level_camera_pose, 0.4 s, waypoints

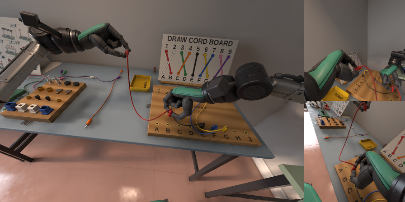R 78 274 225, -30 94 -16, -57 -5 82, 2, tips 17 33 107, 18 56 109, 7 45 62, -10 43 56, -22 42 51. L -83 118 360, 85 50 -17, -50 63 -59, 2, tips 15 -34 124, 16 -56 126, 7 -45 63, -10 -43 56, -22 -42 51. Base. Camera 1162, 4 69 72, 100 -6 0
R520569306470594484443495582002t500500500i500500500m500500500r500500500l500500500 L479529340585550483450563441002t500500500i500500500m500500500r500500500l500500500 B500500500

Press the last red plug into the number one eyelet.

R522576308470594485444495582000t499505497i502490494m500499501 L480528340586547480451566443000t501488496i502512496m500501501
